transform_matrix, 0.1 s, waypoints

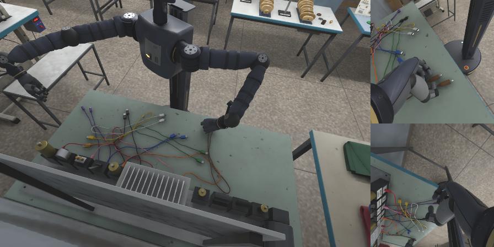R 656 -243 154, -24 91 -34, 9 -33 -94, 10, tips 18 29 107, 18 65 108, 6 43 74, -10 41 66, -22 40 59. L 127 453 8, -28 -1 -96, -44 89 12, 10, tips 17 -29 106, 18 -65 108, 7 -43 74, -10 -41 66, -21 -39 60. Base. Camera 683 678 862, -46 -34 -82, -65 76 5
right matrix: 0.968 0.088 -0.236 0.656 0.252 -0.328 0.910 -0.243 0.003 -0.941 -0.340 0.154; gripper: 0.010; thumb: 0.018 0.029 0.107; index: 0.018 0.065 0.108; middle: 0.006 0.043 0.074; ring: -0.010 0.041 0.066; little: -0.022 0.040 0.059
left matrix: -0.852 -0.440 -0.285 0.127 -0.457 0.890 -0.008 0.453 0.257 0.123 -0.959 0.008; gripper: 0.010; thumb: 0.017 -0.029 0.106; index: 0.018 -0.065 0.108; middle: 0.007 -0.043 0.074; ring: -0.010 -0.041 0.066; little: -0.021 -0.039 0.060
base: 0.000 0.000 0.000

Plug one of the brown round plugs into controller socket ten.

right matrix: 0.968 0.089 -0.233 0.655 0.249 -0.331 0.910 -0.243 0.004 -0.940 -0.342 0.153; gripper: 0.011; thumb: 0.017 0.028 0.106; index: 0.018 0.066 0.108; middle: 0.006 0.044 0.074
left matrix: -0.855 -0.434 -0.285 0.127 -0.450 0.893 -0.010 0.453 0.259 0.120 -0.958 0.007; index: 0.017 -0.065 0.108; middle: 0.007 -0.044 0.073; ring: -0.010 -0.041 0.065
base: 0.000 0.000 -0.001
